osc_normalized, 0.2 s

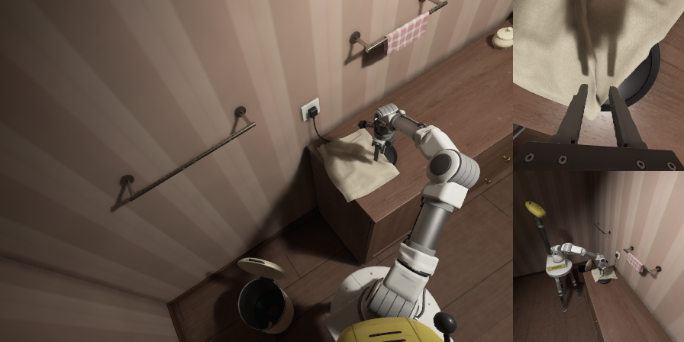R 471 -378 867, 0 1 -100, 33 -94 -1, 32. Camera -9 171 1973, 55 -8 -83, -48 -85 -23

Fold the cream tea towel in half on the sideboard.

[0.085, -0.065, 0.004, -0.010, 0.006, -0.277, 0.20]
